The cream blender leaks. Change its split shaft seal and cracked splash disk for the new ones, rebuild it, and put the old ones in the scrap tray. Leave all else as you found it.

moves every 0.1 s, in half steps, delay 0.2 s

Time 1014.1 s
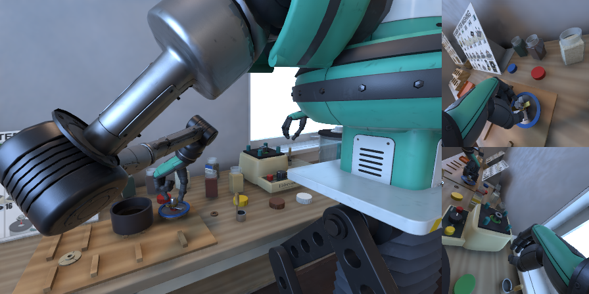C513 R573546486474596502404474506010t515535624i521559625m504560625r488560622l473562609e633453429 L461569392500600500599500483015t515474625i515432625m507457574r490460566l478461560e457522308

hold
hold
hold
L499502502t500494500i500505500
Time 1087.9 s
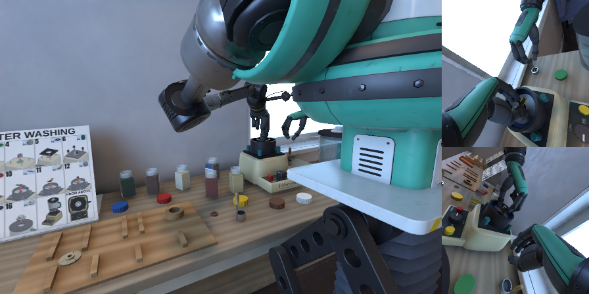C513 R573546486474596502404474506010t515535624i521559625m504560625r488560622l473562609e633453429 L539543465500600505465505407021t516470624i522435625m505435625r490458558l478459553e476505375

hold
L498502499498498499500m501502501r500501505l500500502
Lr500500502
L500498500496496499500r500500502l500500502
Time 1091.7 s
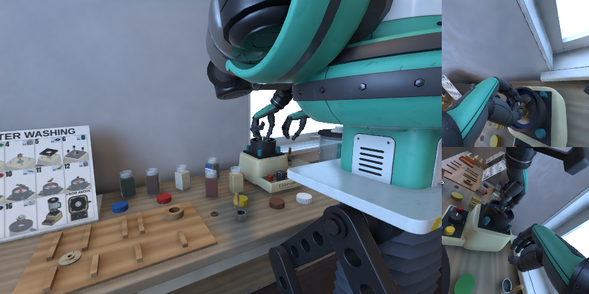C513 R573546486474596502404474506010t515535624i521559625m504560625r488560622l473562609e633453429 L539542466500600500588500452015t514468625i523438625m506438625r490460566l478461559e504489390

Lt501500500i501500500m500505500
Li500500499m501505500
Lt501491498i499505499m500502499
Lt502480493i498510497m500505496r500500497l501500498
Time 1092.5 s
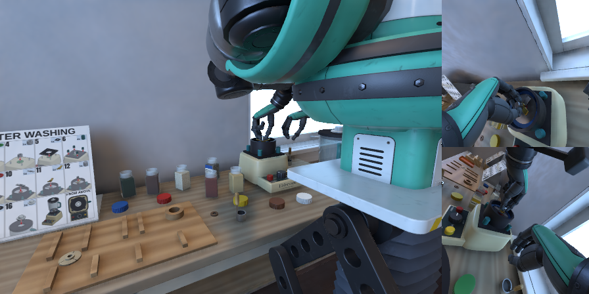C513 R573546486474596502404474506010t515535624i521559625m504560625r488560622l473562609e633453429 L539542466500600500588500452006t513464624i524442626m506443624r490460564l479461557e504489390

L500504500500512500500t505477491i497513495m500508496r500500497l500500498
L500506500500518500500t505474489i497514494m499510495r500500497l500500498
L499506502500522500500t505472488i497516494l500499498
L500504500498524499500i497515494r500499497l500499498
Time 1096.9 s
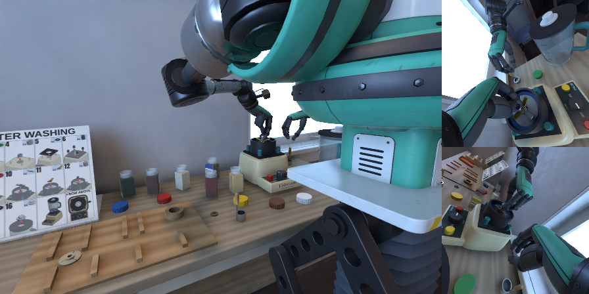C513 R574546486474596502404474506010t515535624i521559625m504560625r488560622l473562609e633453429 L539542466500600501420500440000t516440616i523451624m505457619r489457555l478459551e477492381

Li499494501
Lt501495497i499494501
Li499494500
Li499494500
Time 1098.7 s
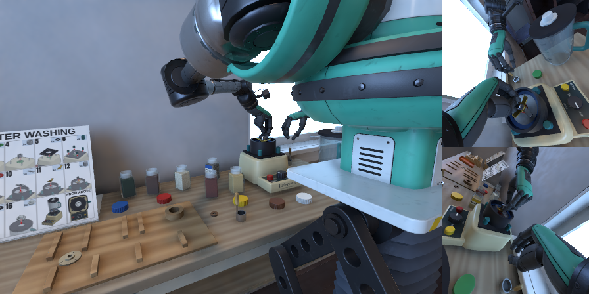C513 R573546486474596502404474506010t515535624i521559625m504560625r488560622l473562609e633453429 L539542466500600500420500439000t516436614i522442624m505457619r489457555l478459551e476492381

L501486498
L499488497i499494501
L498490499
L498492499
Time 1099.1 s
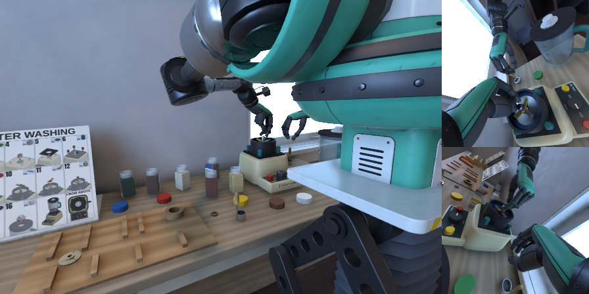C513 R573546486474596502404474506010t515535624i521559625m504560625r488560622l473562609e633453429 L539539466500600500420500439000t516436614i522442624m505457619r489457555l478459551e476491381

L500496500
hold
hold
hold
L500500500500496500500t499531510i501498502m501482507r501503511l501502508
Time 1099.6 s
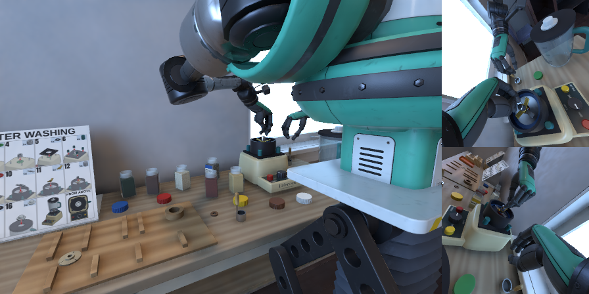C513 R573546486474596502404474506010t515535624i521559625m504560625r488560622l473562609e633453429 L539538466500600500420500439000t516436614i522442624m505457619r489457555l478459551e476490381

L500500500500490500500t500533510i502492502m501481506
L498498499500480500500t499535510m501480506
L498498499500472500500m501479507
L499500497500466500500m501487503
L499500497500460500500m500495501
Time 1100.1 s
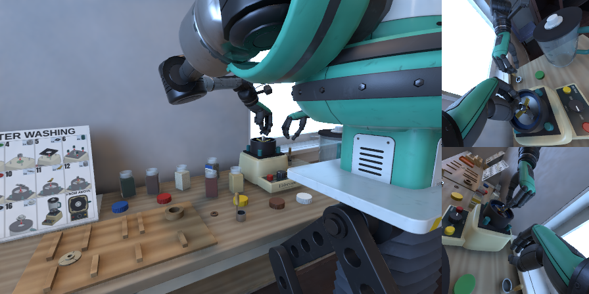C513 R573546486474596502404474506010t515535624i521559625m504560625r488560622l473562609e633453429 L539538466500600500427500432010t516464623i524435626m506441624r490460566l479461559e474490380

L499500497500458500500
L498500499500458500500
L501500498500462500500e497490501
L501498498500466500500
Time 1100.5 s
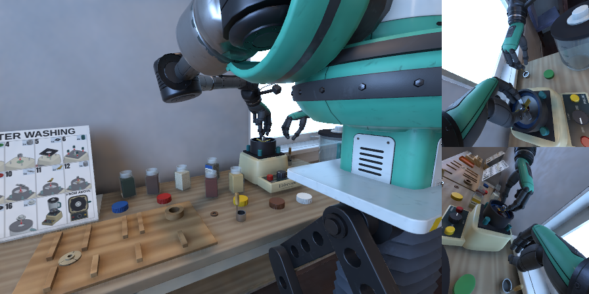C513 R573546486474596502404474506010t515535624i521559625m504560625r488560622l473562609e633453429 L539539465500600500448500415024t515472625i524434626m506434625r490460566l479461559e472489379

L501500498500476500500
L500500500500484500500
hold
hold
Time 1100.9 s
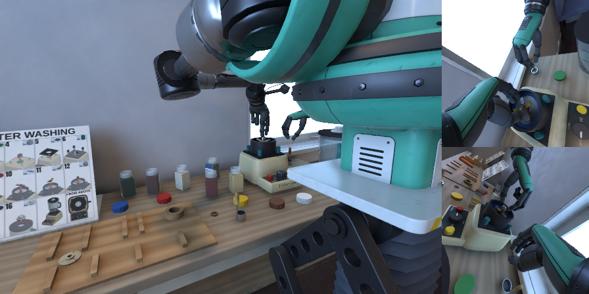C513 R573546486474596502404474506010t515535624i521559625m504560625r488560622l473562609e633453429 L539539465500600500467500406024t515472625i524434626m506434625r490460566l479461559e473488380

hold
L501500498500494500500
L499500497500486500500
L499502497500478500500
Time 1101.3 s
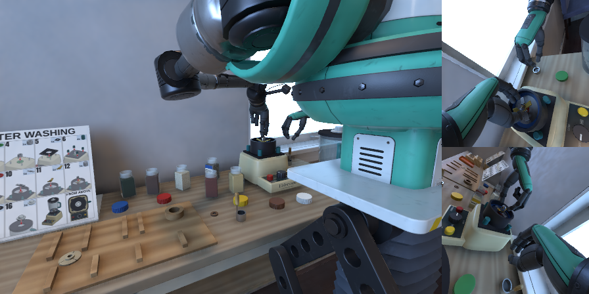C513 R573546486474596502404474506010t515535624i521559625m504560625r488560622l473562609e633453429 L539539465500600500470500405024t515472625i524434626m506434625r490460566l479461559e473488380

L500502500500470500500
L500504500500464500500
L500504500500464500500
L501504498500464500500
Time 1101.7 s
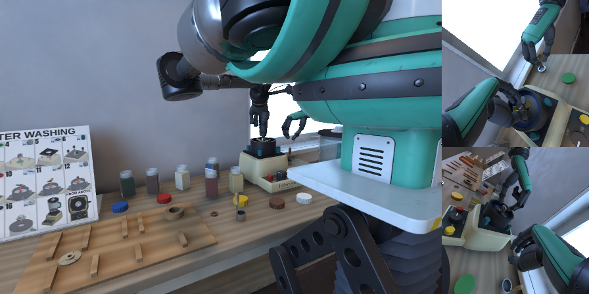C513 R573546486474596502404474506010t515535624i521559625m504560625r488560622l473562609e633453429 L539539465501600500489500401024t515472625i524434626m506434625r490460566l479461559e474489381

L500504500499466502500
L503506499499478502500e516496509
L500508500
L500508500
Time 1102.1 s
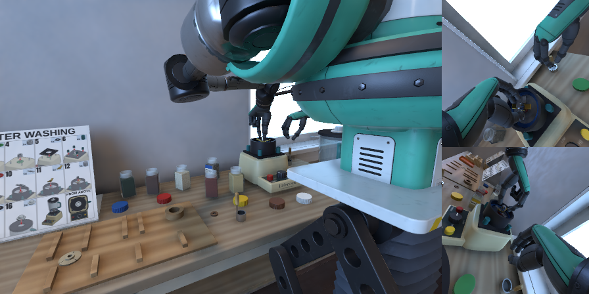C513 R573546486474596502404474506010t515535624i521559625m504560625r488560622l473562609e633453429 L539540465500600500511500401024t515472625i524434626m506434625r490460566l479461559e478489383

L499510497
L501508498
hold
L500502500
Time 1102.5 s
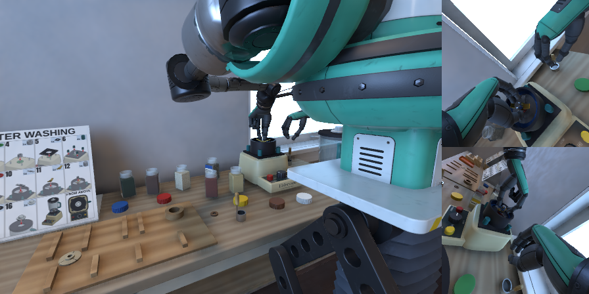C513 R573546486474596502404474506010t515535624i521559625m504560625r488560622l473562609e633453429 L539542465500600500512500401024t515472625i524434626m506434625r490460566l479461559e478490383

L500500500
hold
hold
L500498500500508500500t500493500i500507500m500505500
L502498501500514500500
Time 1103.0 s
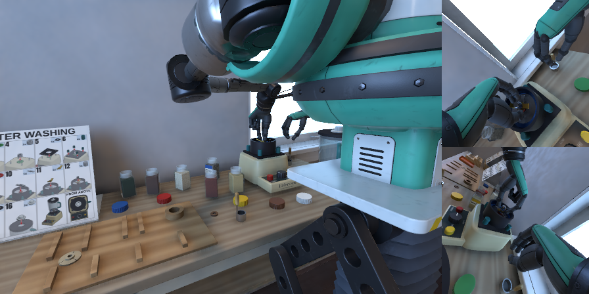C513 R573546486474596502404474506010t515535624i521559625m504560625r488560622l473562609e633453429 L539543465500600500511500401023t515472625i524434626m506434625r490460566l479461559e478490383

L499498502501520498500t500493500i500507500m500505500
L500498500501518498500i500507499m500500499
L498498499500512500500t500499499i500507499
Lt501492498i499504499m500504499
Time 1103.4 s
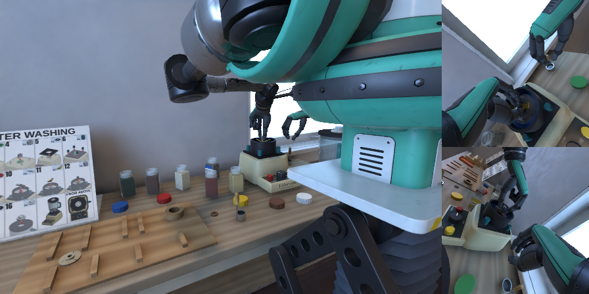C513 R573546486474596502404474506010t515535624i521559625m504560625r488560622l473562609e633453429 L539542466500600500500500400012t515467625i524442626m506438626r490460566l479461559e476490382

Lt502481493i498508496m500509497r500500498l500500498
Lt502480493m500509497r500500497
Lt501484494r500500497l500500497
Lt501482493i498509497m499508497r500500497
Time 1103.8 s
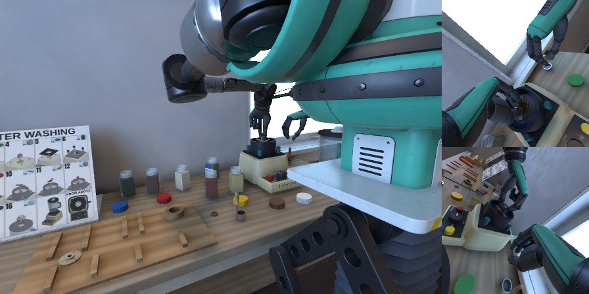C513 R573546486474596502404474506010t515535624i521559625m504560625r488560622l473562609e633453429 L539542465500600500498500400007t515464624i524444625m507440625r490460564l479461557e476490381

Lt502479492i497510497m499510496r500500497l500500498
Li497510496r500500497l500500498
Lr500500497l500500498
L499500502t501478491i498510496m500511495r500500497l500499498
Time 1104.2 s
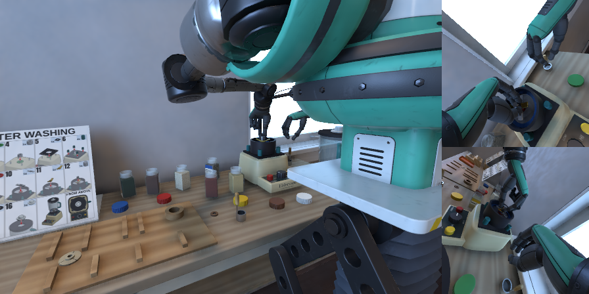C513 R573546486474596502404474506010t515535624i521559625m504560625r488560622l473562609e633453429 L539542465500600500498500400006t516463624i523445625m506440625r490460561l479460555e476490381

L499504502l500499498
L500508500t502476490i498511496m499511495r500499498l500499498
L498510499t502473488i497512495m499513494
L497510501500504500500t502471486r499499499l500499499
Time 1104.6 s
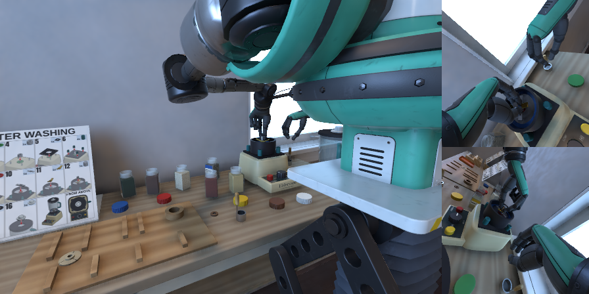C513 R573546486474596502404474506010t515535624i521559625m504560625r488560622l473562609e633453429 L539543465500600500498500400005t516463624i524446625m506441624r491460557l479459552e477490382

L497510501500510500500m499514494r499499499
L497510501500518500500
L497510501497524501500r500498499
L496508502497526501500
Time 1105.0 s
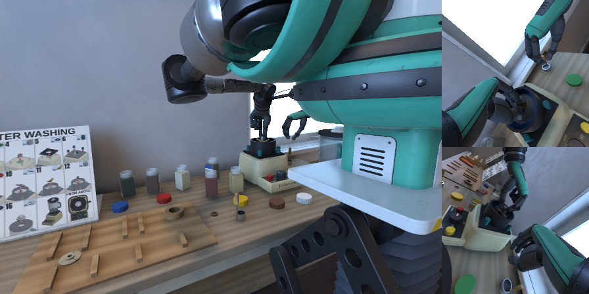C513 R573546485474596502404474506010t515535624i521559625m504560625r488560622l473562609e633453429 L539543465500600501491501400004t516462624i523446625m505441624r490459556l479458551e476490381

L496508502500526500500
L497508501500524500500t499474488i498512495m501513494
L496508499498522499500
L494508501497516501500t499477488i498510495
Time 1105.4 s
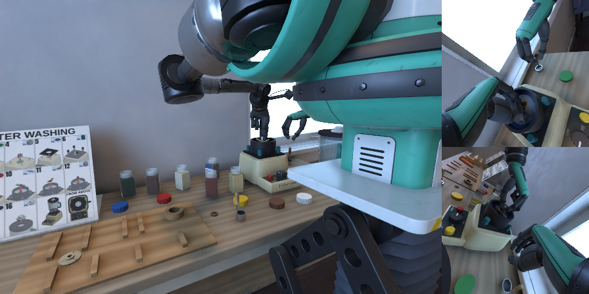C513 R573546486474596502404474506010t515535624i521559625m504560625r488560622l473562609e633453429 L539543465500600501474501403000t520457622i522448624m504444624r490457556l479458551e474490380

hold
L496510502
L496510502500500500500
hold
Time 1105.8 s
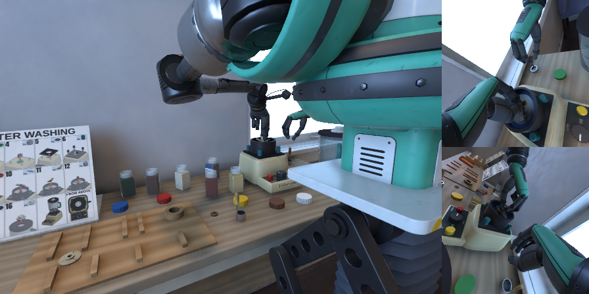C513 R573546485474596502404474506010t515535624i521559625m504560625r488560622l473562609e633453429 L539543465500600500467500406000t520457622i522448624m505444624r490457556l479458551e474490380

hold
L499504502t499480490i499509496m500508495r500500501
Lt497494497i500500499m501501498r500501502l500501501
L498506503t496510501i501490501m501493501r500502505l500502506
Lt495516503i501486502m501490502r500504508l500503506
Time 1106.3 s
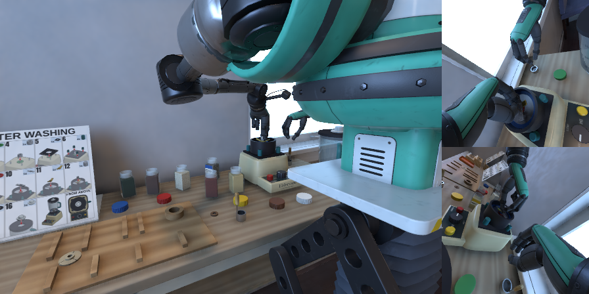C513 R573546485474596502404474506010t515535624i521559625m504560625r488560622l473562609e633453429 L539543465500600500467500405000t520457622i522448624m505444624r490457556l479458551e474491380

L497502501t494517503i502485503m501489503r500502507l500502506
L500498500t496513501m501490502r500500505l500500503
L500494500t499503500i500498500m500495501
L500490500t500499500i500501500m500501500
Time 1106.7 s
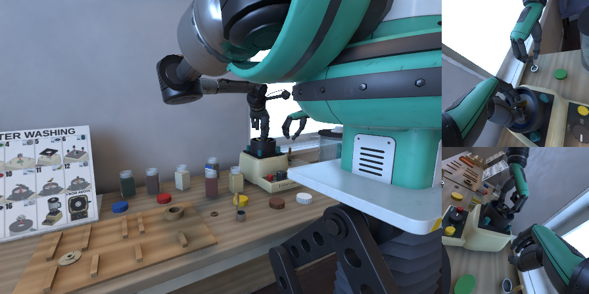C513 R573546486474596502404474506010t515535624i521559625m504560625r488560622l473562609e633453429 L539544466500600500467500405024t515473625i524433626m506434625r490460565l479462558e473491380

Lt501497500
Li500501500
hold
hold
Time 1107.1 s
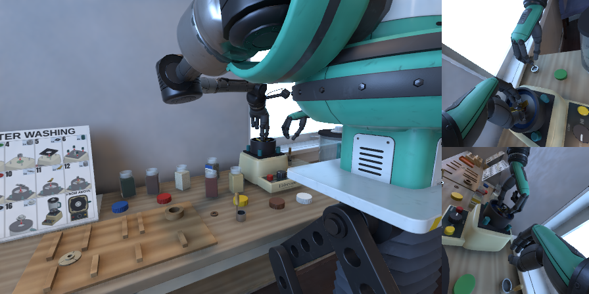C513 R573546486474596502404474506010t515535624i521559625m504560625r488560622l473562609e633453429 L539542466500600500467500406025t515473625i524433626m507433626r490460566l479461559e473490380

hold
hold
L498500499
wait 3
L500498500500494500500
L500496500500486500500
